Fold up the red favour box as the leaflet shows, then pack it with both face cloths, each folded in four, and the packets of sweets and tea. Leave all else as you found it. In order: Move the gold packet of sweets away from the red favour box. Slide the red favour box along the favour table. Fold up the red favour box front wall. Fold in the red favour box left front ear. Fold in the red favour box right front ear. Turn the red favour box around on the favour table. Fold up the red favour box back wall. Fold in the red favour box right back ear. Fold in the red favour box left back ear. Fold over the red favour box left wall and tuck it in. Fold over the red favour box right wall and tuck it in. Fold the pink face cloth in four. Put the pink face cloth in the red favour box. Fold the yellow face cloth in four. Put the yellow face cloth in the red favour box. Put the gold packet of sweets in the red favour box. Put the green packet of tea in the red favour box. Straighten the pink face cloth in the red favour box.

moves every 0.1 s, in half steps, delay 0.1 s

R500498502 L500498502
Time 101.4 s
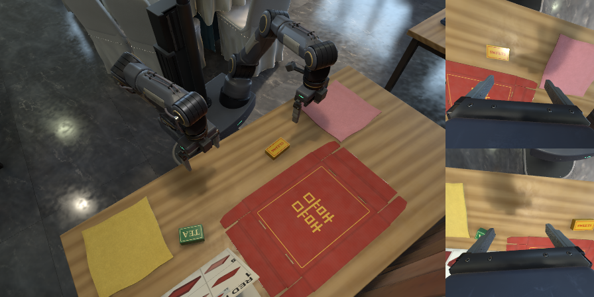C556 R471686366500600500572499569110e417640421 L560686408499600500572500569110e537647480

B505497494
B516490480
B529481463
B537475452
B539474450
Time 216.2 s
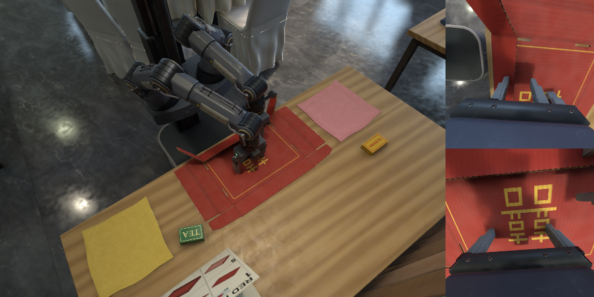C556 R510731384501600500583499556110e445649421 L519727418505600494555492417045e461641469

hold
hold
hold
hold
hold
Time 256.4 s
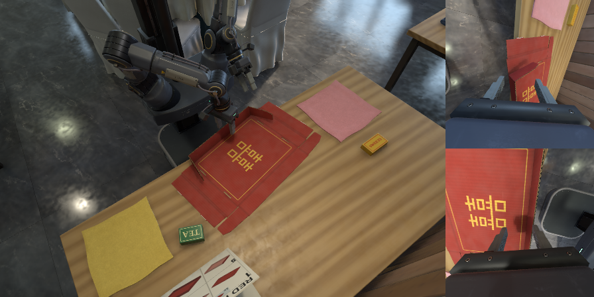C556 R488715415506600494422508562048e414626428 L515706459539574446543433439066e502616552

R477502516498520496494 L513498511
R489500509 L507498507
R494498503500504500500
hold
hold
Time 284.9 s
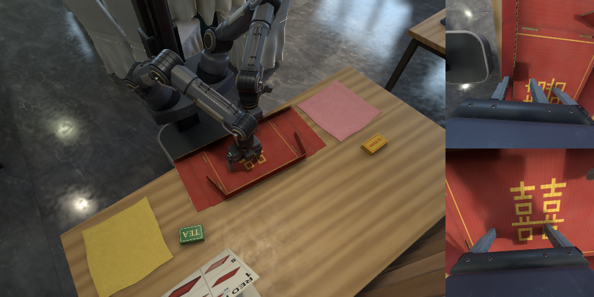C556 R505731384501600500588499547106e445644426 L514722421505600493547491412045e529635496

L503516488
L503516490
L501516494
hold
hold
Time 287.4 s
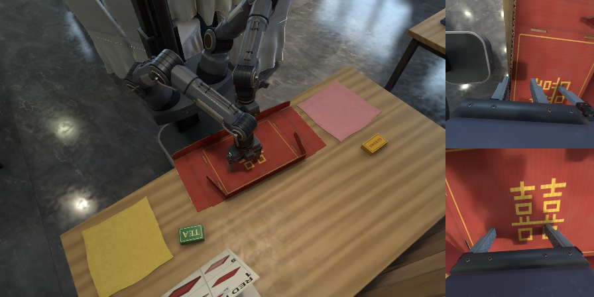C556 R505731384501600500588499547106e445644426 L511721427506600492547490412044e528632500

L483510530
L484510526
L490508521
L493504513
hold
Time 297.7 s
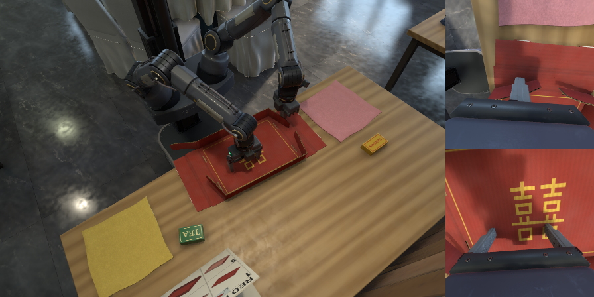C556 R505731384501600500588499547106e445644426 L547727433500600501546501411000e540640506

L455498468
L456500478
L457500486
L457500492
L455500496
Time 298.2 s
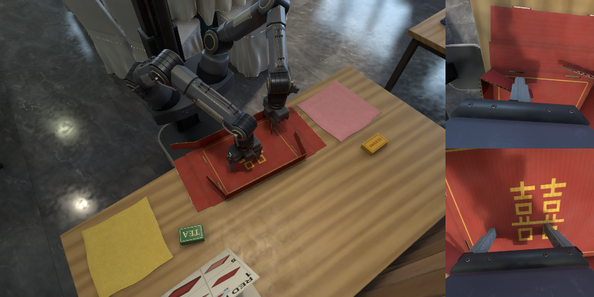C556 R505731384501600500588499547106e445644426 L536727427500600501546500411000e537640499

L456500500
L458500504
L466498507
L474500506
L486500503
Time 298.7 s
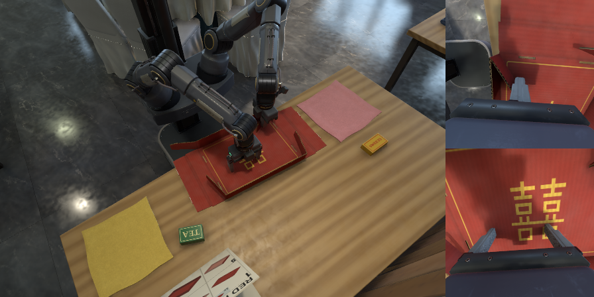C556 R505731384501600500588499547106e445644426 L527727427500600501546500411000e535638498

hold
L498500500
hold
hold
L504496500
L510492497
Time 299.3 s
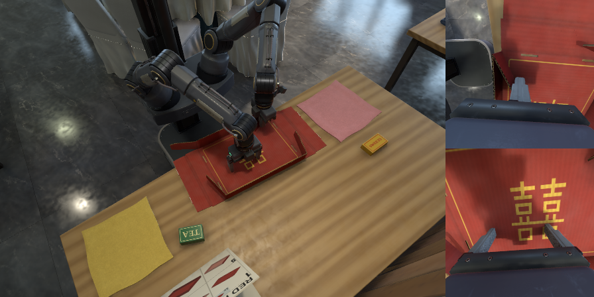C556 R505731384501600500588499547106e445644426 L525727427500600501546500411000e534638498

L518486496
L520484496
L522482496
L522482498
R496516502 L524482498
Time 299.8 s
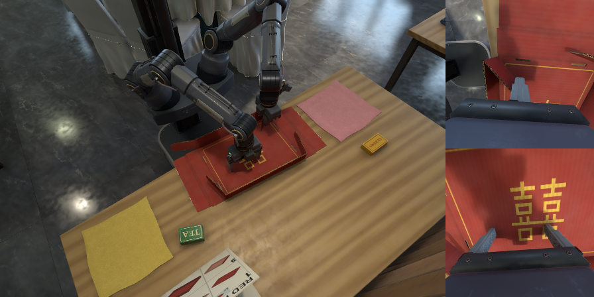C556 R505731384501600500588499547106e445644426 L530723426500600501546500411000e535638499

R494506503500498500495 L522482498500500500507
R494490503 L518478498
R492474501500498500493 L514472503500500500508
R490452497500498500504 L514466505
R487442493 L512464505500500500504
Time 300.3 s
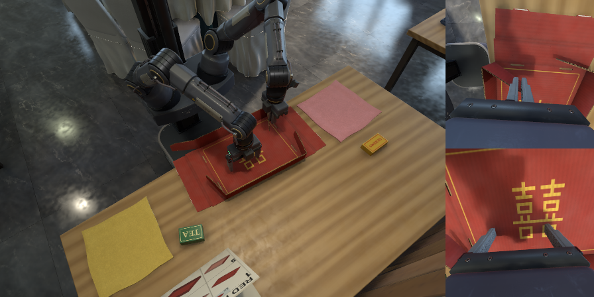C556 R504728384501600500588499547104e444643426 L536718426500600501546501411006e535637501

R479440492500498500493 L509468505
R472450499500492500500 L503476506500500498505
R463468509500480500500 L489486507498500498500
R457482518500468500500 L475494508496500498505
R452490524500462500493 L465498507496500498500
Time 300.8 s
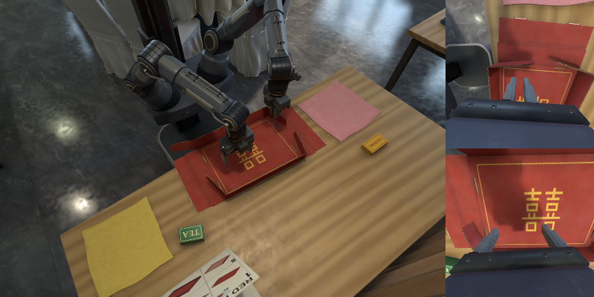C556 R498716384501600500583499556092e438636428 L536712427500600500546500411020e534635504

R450492527500462500500 L461500508496500496505
R450492525500462502493 L459500508496500496500
R448490523500460502500 L459502510496500498504e495492510
R446490525502460500493 L459502510496500498500
R446490525500462500500 L461504510496500498505
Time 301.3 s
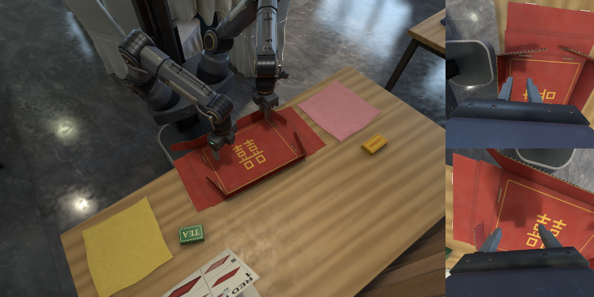C556 R485714390500600500558500581073e425628430 L526712429503600496546495411029e531631507

R446490527500462500493 L461500508494500497500
R448490527500462500500 L463500507494500499505
R446492529500460500493 L459500508496500498500
R447494531500460502500 L461502508496500498503
R445498531500462502493 L463502507
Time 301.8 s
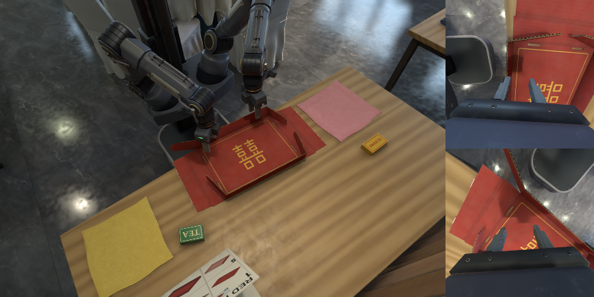C556 R472712397501600500527500596058e412622434 L516713431505600492546490412042e528628509

R446500529502462500500 L466504505498500498500
R448502529500462500493 L472508503
R447502531500462500500 L478512504
R447500535500460500493 L482512504
R447500533500460500500 L486514503
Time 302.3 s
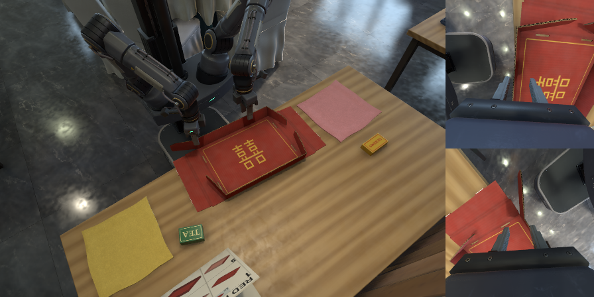C556 R458712404500600500493500600038e399618439 L509715432506599490546489412042e526627508

R447500535500462502493 L492516501
R447502537500462502500 L496520498
R447504535500462500493 L500520498
R451510533500464500500 L500520498498500500503
R466526523500478500493 L500520500
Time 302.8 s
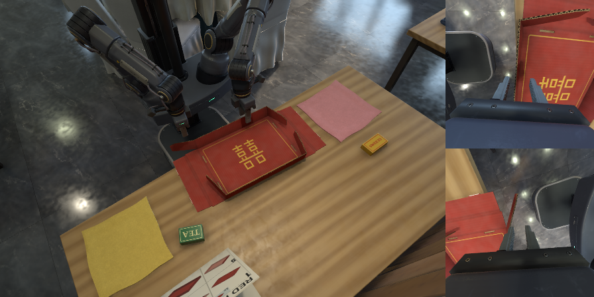C556 R445713413500600500459500591023e387616446 L508719432506599490546489412042e526628505

R483542512 L500522500
R496556502502498500494 L500522500
R500556498 L500520498500500500495
R502546498500500500497 L500518500
R502532500 L500512502
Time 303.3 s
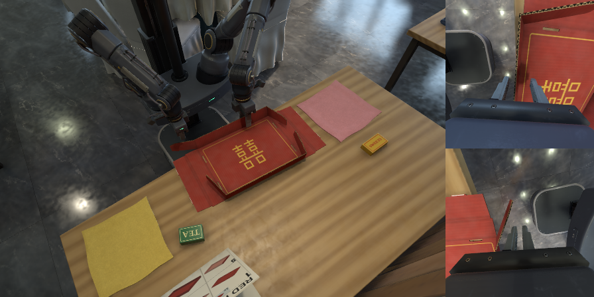C556 R442725415500600501453499588004e388617444 L508725431506599490546488412045e527630503

R500516502498500500497
hold
hold
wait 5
L500500502
hold
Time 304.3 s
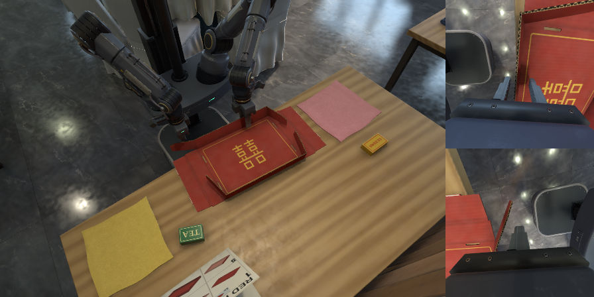C556 R442728415500600500453500588000e390617441 L508726431506599490546488412040e527630502

hold
L500498502500500500493
hold
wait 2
L498500502500500500493
hold
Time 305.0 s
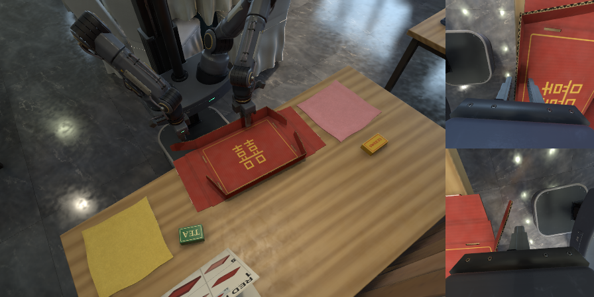C556 R442728415500600500453500588000e390617441 L508726431506599490546488412027e527630502

L498498502500500500493
hold
L500498502500500500493
hold
L500500500500500500496
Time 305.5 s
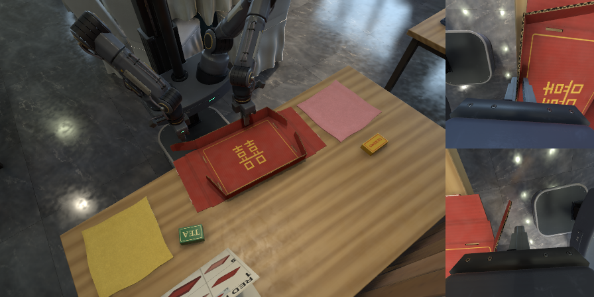C556 R442728415500600500453500588000e390617441 L508726431505599490546489412012e527630502

hold
L498500502500500500497
hold
L498500502
hold
L500500502500500500497
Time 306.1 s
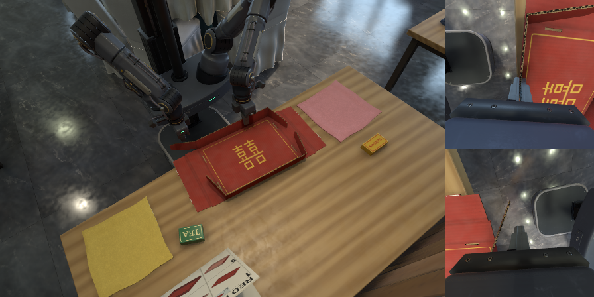C556 R442728415500600500453500588000e390617441 L508726431506599490546489412002e527630502

hold
hold
R493494491 L500500502500500500504
R488488479
R487490467
R488494459
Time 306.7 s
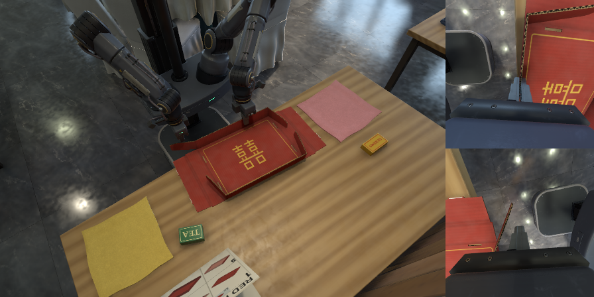C556 R441727412500600500453500588000e389617442 L508726431506599490546489412002e527630502

R496498450
R501498446
R509498447
R514500453
R522502458500500500500
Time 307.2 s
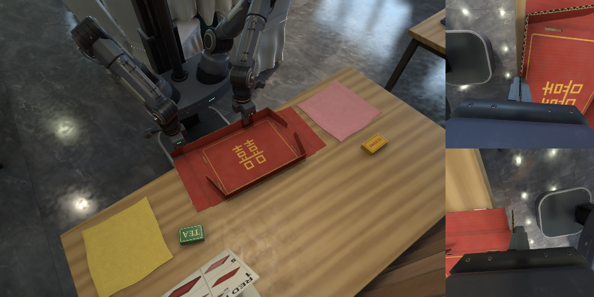C556 R441727400500600501453499588000e392619437 L508726431506599490546489412002e527630502

R530502459
R539502462
R547504466
R552504475
R555504483
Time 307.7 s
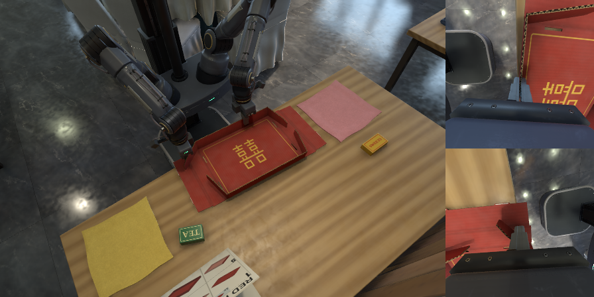C556 R449726390500600501453499588000e399623430 L508726431505599491547490412002e527631502

R560502493
R562502502
R557504513
R550506518
R542506522
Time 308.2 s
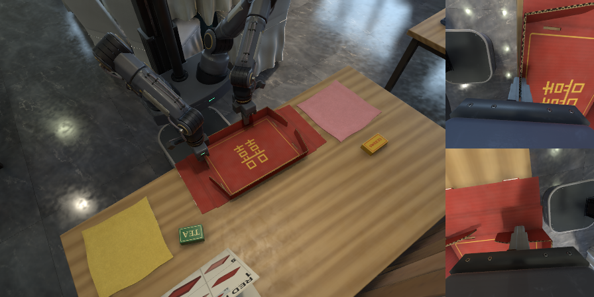C556 R464726388500600501453499588000e408626426 L508726431505600492548490413003e528631502

R538506525
R535506529
R531506533
R525506536
R519506536
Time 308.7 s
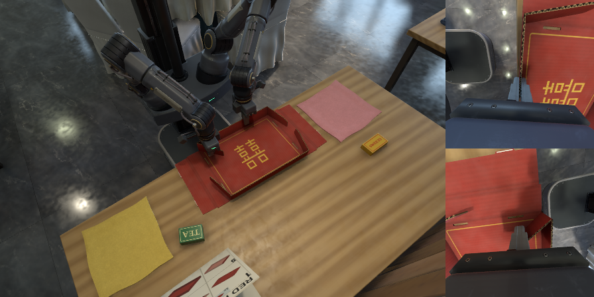C556 R473726394499600501453499588000e414627426 L508726431505600491548490413003e528631502

R515506531
R510506523
R507504515
hold
hold
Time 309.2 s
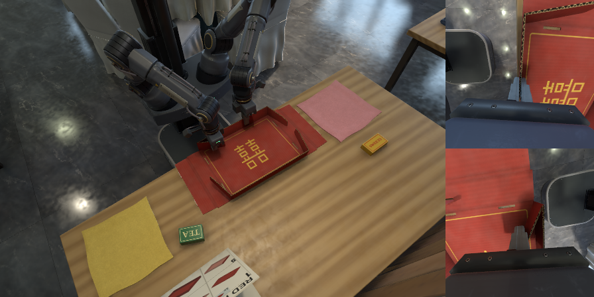C556 R476727400500600501453499588000e415626428 L508726431505599491548489413003e528630502

hold
R499496492
R496486480
R493474466
R490462461
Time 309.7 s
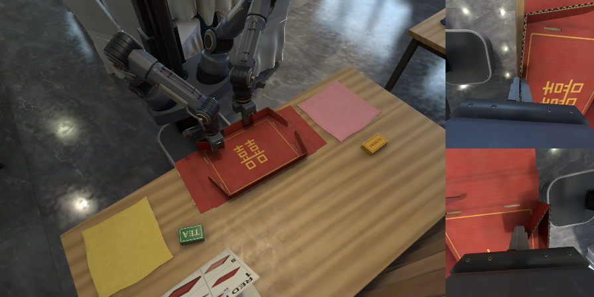C556 R476725398500600501453499588000e415626428 L508726431505599490547489412002e527630502

R486450461
R479440466500502500500
R472438474500504500500
R460444476500510500500
R444462479500520500500
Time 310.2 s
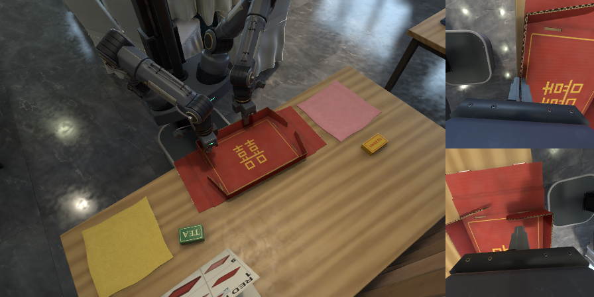C556 R471712389500600501455499589000e410625428 L508726431505599490546488412002e527630502

R432480482500528500500
R439492489500526500500
R451494492500520500500
R476494496500510500500
R492498499500504502500
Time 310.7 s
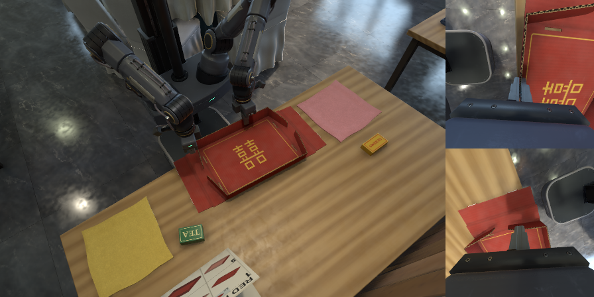C556 R457708385501600501473499596000e401621432 L508726431505599490546488412002e527630502

hold
hold
R492500503502506498507 L496500504
R484504503508514497510 L493500507
R478506504512520495500 L489500509
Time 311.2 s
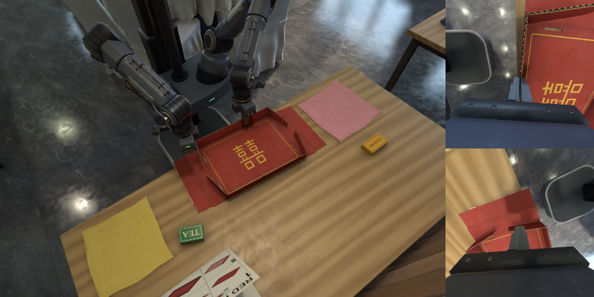C556 R456708385501600502476498597000e400621432 L508726431505599490546488412002e527630502

R476506506516524495515 L489500511500498500500
R474506506516528495500 L489498513
R476508506516528495505 L489498513500498500500
R474508504515528493500 L489498511500498500500
R474508504515528493506 L489498511
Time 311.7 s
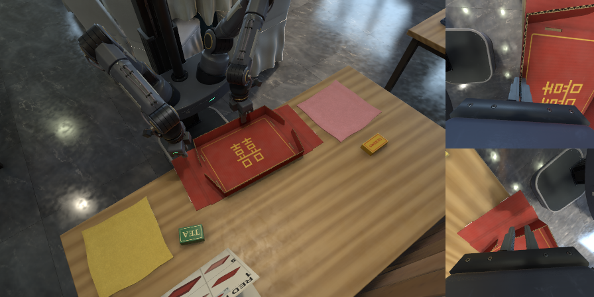C556 R450710386507599515498486599020e397622432 L505726434506599490548488413002e526629503

R474508504516528495500 L491498511500498500500
R476508506518528494506 L489498513500498500500
R476506506518526494500 L489500513
R474504504518528494506 L487500513502498500500
R474504504516528495500 L489498511502496500500
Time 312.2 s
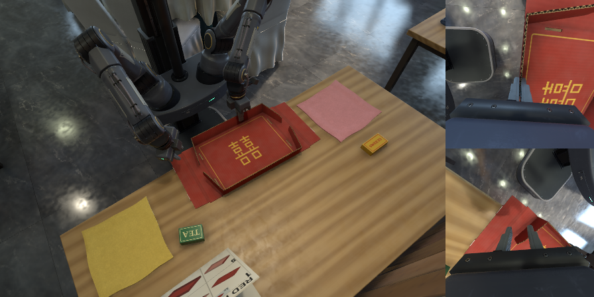C556 R444712387517595526521471593038e393623431 L503726437506599490549488414002e525628505

R476504504516528495506 L489498511
R476504506515526493500 L489498513
R474506504515528493505 L489498513500498500500
R472506505516528495500 L489498513
R472508505516526495506 L489498513500498498500
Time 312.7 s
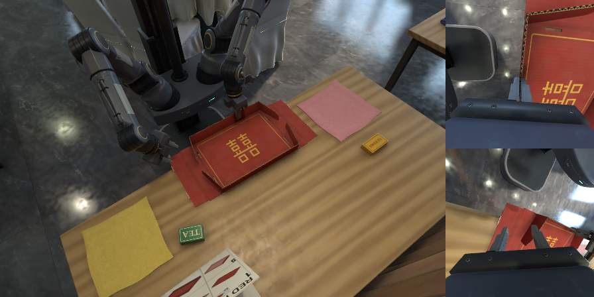C556 R437714388530590533540457581049e389623430 L500726439506599490551489415002e524626505

R472508505516526495500 L489500513500498498500
R472506505518528494506 L489500513500498500500
R474504504518528494500 L489500513
R474504504516526495506 L489500511502498500500
R474504504516526495500 L489500511
